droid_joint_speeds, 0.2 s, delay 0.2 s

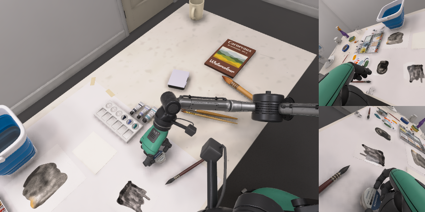R joints 48 33 -14 77 62 -82 -31, 610 -276 11, -9 8 -99, 77 64 -2, 27, tips 16 19 107, 17 76 107, 6 45 64, -10 42 57, -21 41 52. L joints 89 -2 -38 79 25 -112 42, 594 -21 294, 0 0 -100, -100 0 0, 96, tips 15 12 123, 21 -106 124, 4 -106 125, -13 -107 122, -28 -104 102. Torso joints 189. Camera 560 2 737, 5 -56 -82, -100 4 -9

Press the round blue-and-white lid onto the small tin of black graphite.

[-0.04, 0.00, 0.00, 0.00, -0.01, 0.06, -0.03, 0.88, 0.000, 0.000, 0.000, 0.000, 0.000, 0.000, 0.000, 0.000, 0.000, 0.000, 0.000, 0.000, 0.000, 0.000, 0.000, 0.00, 0.00, 0.00, -0.01, 0.00, 0.00, 0.00, 0.00, 0.000, 0.000, 0.000, 0.000, 0.000, 0.000, 0.000, 0.000, 0.000, 0.000, 0.000, 0.000, 0.000, 0.000, 0.000, 0.000]
